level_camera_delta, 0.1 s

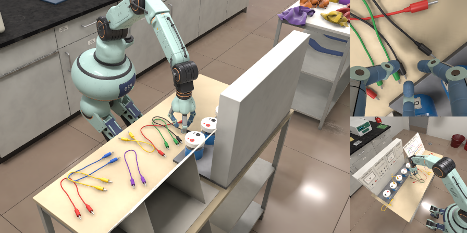R 51 926 1137, 0 100 0, 92 0 -39, 32, tips 0 -24 147, 21 12 146, -21 12 146. Base. Camera 984, 1 61 79, 100 -2 0

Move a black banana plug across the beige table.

R510502509500483500501t500500500i500500500m500500500 B500500500
